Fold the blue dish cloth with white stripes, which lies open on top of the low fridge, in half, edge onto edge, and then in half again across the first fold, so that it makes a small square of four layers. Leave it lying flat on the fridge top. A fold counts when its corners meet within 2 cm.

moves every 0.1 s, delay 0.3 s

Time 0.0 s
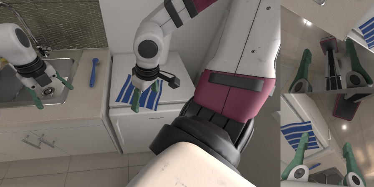C551 R507591322500600500438500422100e555500327 L424591323500600500562500578100e433549265

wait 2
R499499503501502501500
R498499508502504502500
R497498514503507503500
R495498519504510505500
R494497525504513506500
R494497529505516507500
R494497533506519509500
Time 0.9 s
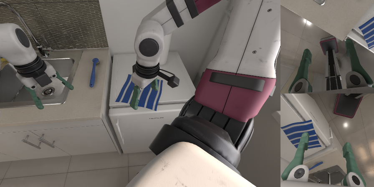C551 R506590325497600503433500426100e557502328 L424591324500600500562500578100e433549265

R494498538506523510500
R495499541505526511500
R495501543504529512500e514542512
R496504544502532512500e509541511
R497507544500535512500
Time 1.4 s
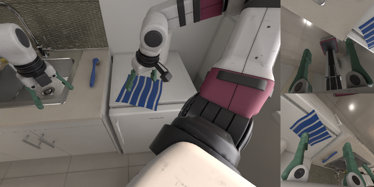C551 R502589342484598514413493452100e567516334 L424591324500600500562500578100e433549265

R496511542499537513500
R495516539497539513500
R493522533494540512500
R491527527492539511500
R488530520490539509500
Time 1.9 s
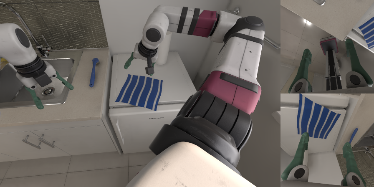C551 R499592366475593528405471512100e571542341 L424591324500600500562500578100e433549265

R484532513488538507500
R481534505488536505500
R478534497488533503500
R476532491487530501500
R476529486488527500500
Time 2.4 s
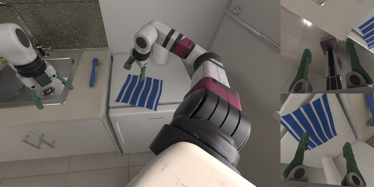C551 R493608379479594527446466577100e558571344 L424591324500600500562500578100e432549265

R476525482489524498500
R477522480490521497500
R479518480491517496500
R482513482493514496500
R485509484495511497500
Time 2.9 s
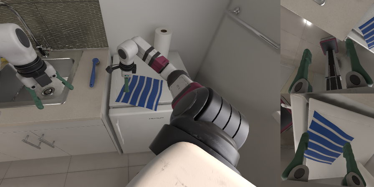C551 R480625374490599512497488599100e537587342 L424591323500600500562500578100e433549265

R489507487496508498500
R494504492498505498500
R497502496499502499500
hold
hold
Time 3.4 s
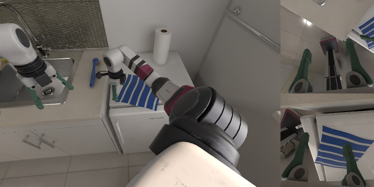C551 R471632364499600501522499597100e524593338 L424591324500600500562500578100e433549265

hold
R506507498500499500460
R511515496500499500460
R513517495500500500460
R512516495
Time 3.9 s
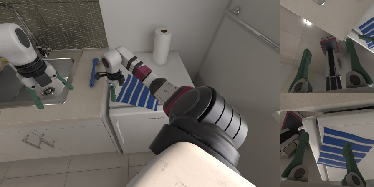C551 R470633363500600500524500597100e522593338 L424591324500600500562500578100e433549265

R511515496500500500460
R509514496500499500460
R505512498501499500460
R501511499500500500466
R500509500
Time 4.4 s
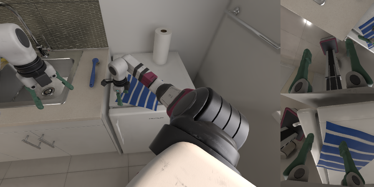C551 R477642361500600500523500597072e529598334 L424591323500600500562500578100e433549265

R500508500
R500507500
R500506500501500500492
R500505501
R501505502500500500488
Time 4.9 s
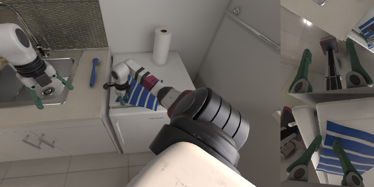C551 R478648361500600500523500597033e530600332 L424591323500600500562500578100e433549265

R502505504
R502505505499500500490
R502505505499500500492
R502505505499500500494
R501505504
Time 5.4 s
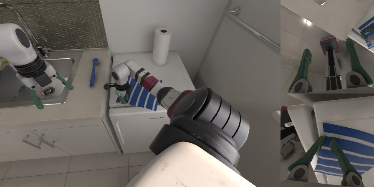C550 R478649362500600501523499597017e530600333 L424591324500600500562500578100e432549266

R501505504
R501505503500500500495
hold
R501505502
R501505502
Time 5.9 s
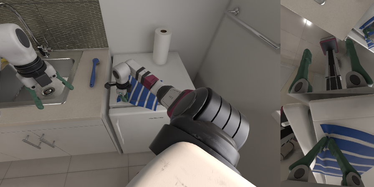C550 R478649365500600501523499597002e530599334 L424591324500600500562500578100e433549266

hold
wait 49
R501494503
R502481506
R503470513
R504465519
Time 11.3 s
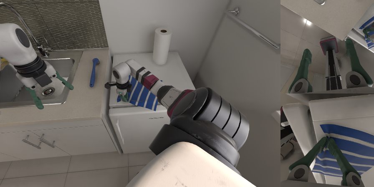C550 R478649365500600501522499597002e530599334 L424591324500600500562500578100e433549266

R506466525
R507472531
R508480537
R509488541
R509500542
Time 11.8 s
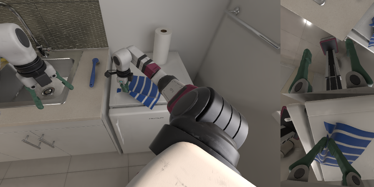C550 R480634373500600501523500597002e530590341 L424591324500600500562500578100e433549265

R509510541
R509519537505500501500
R507524532509500502500
R504517520508500502500
R502506507
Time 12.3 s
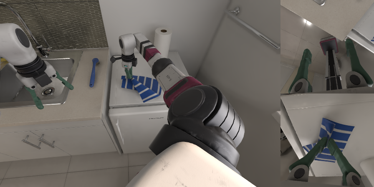C551 R484630392500600499523501597002e522575348 L424591323500600500562500578100e433549265

hold
hold
hold
hold
hold
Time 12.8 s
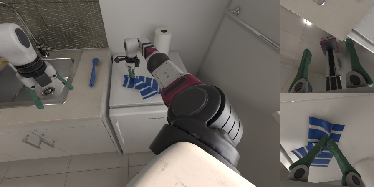C551 R487637404497600508523493597002e519572349 L424591323500600500562500578100e433549265

hold
hold
hold
hold
hold
